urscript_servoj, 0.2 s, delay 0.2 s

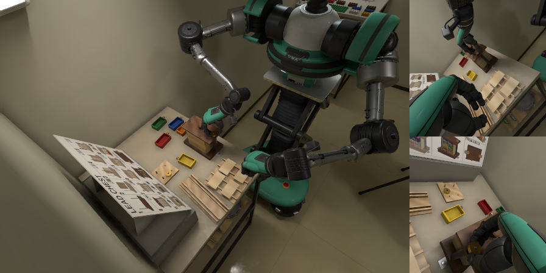R joints 91 36 -106 115 -125 102 -43, 435 -136 941, 1 1 -100, 57 -82 0, 17, tips 15 29 124, 24 60 126, 6 62 125, -10 43 56, -22 42 51. L joints 58 30 -36 78 85 -96 -69, 527 136 1019, 9 -1 -100, 21 98 0, 13, tips 15 -33 124, 24 -61 125, 7 -61 125, -10 -40 66, -21 -39 60. Torso joints 318. Base. Camera 862 297 1672, -41 -48 -78, -67 74 -9
servoj([1.5896, 0.6201, -1.8447, 2.0046, -2.1789, 1.7855, -0.7502]) # right
rq_move(209) # right
set_thumb([0.015, 0.029, 0.124]) # right
set_index([0.024, 0.060, 0.126]) # right
set_middle([0.006, 0.062, 0.125]) # right
set_ring([-0.010, 0.043, 0.056]) # right
set_little([-0.022, 0.042, 0.051]) # right
servoj([1.0197, 0.5171, -0.6359, 1.3545, 1.4855, -1.6778, -1.2119]) # left
rq_move(220) # left
set_thumb([0.015, -0.033, 0.124]) # left
set_index([0.024, -0.061, 0.125]) # left
set_middle([0.007, -0.061, 0.125]) # left
set_ring([-0.010, -0.040, 0.066]) # left
set_little([-0.021, -0.039, 0.060]) # left
set_torso([0.318])
set_base([0.000, 0.000, 0.0000])

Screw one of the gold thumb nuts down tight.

servoj([1.7235, 0.4465, -1.9704, 1.7834, -1.7759, 1.8130, -0.3239]) # right
rq_move(249) # right
set_thumb([0.016, 0.045, 0.120]) # right
set_index([0.022, 0.051, 0.123]) # right
set_middle([0.006, 0.056, 0.122]) # right
set_little([-0.021, 0.041, 0.051]) # right
servoj([1.0234, 0.5186, -0.6334, 1.3611, 1.4878, -1.6816, -1.2057]) # left
set_torso([0.315])
set_base([0.000, 0.000, 0.0001])
